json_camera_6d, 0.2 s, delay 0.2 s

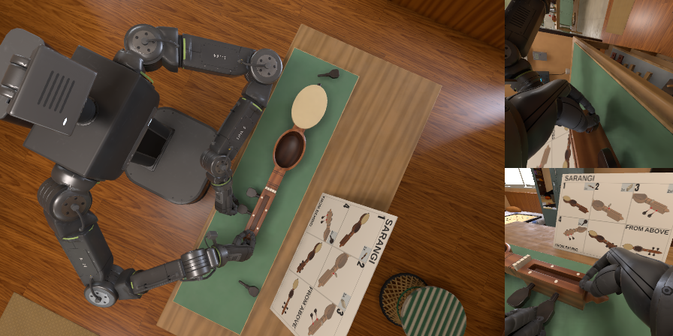R -9 203 993, 29 -48 82, 90 42 -7, 0, tips 15 35 104, 14 44 105, 5 37 57, -8 35 50, -18 34 46. L -54 125 1037, 57 33 75, 43 -90 6, 0, tips 15 -30 104, 14 -47 105, 6 -37 59, -8 -34 53, -18 -33 48. Base. Camera 1095, -1 -9 -100
{"right": {"position": [-0.009, 0.203, 0.993], "rotation": [0.314, -0.765, -0.562, 0.903, 0.424, -0.073], "gripper": 0.000, "thumb": [0.015, 0.035, 0.104], "index": [0.014, 0.044, 0.105], "middle": [0.005, 0.037, 0.057], "ring": [-0.008, 0.035, 0.050], "little": [-0.018, 0.034, 0.046]}, "left": {"position": [-0.054, 0.125, 1.037], "rotation": [-0.698, -0.293, 0.653, 0.434, -0.899, 0.061], "gripper": 0.000, "thumb": [0.015, -0.030, 0.104], "index": [0.014, -0.047, 0.105], "middle": [0.006, -0.037, 0.059], "ring": [-0.008, -0.034, 0.053], "little": [-0.018, -0.033, 0.048]}, "base": [0.000, 0.000, 0.000]}

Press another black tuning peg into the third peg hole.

{"right": {"position": [-0.010, 0.201, 1.005], "rotation": [0.326, -0.764, -0.556, 0.904, 0.424, -0.052], "gripper": 0.000, "thumb": [0.013, 0.039, 0.102], "index": [0.015, 0.039, 0.103], "middle": [0.005, 0.037, 0.056], "ring": [-0.008, 0.035, 0.051], "little": [-0.018, 0.034, 0.047]}, "left": {"position": [-0.040, 0.131, 1.038], "rotation": [-0.697, -0.293, 0.655, 0.430, -0.901, 0.055], "gripper": 0.000, "thumb": [0.014, -0.037, 0.102], "index": [0.015, -0.039, 0.102], "middle": [0.006, -0.037, 0.055], "ring": [-0.008, -0.034, 0.049], "little": [-0.017, -0.033, 0.044]}, "base": [0.000, 0.000, 0.000]}
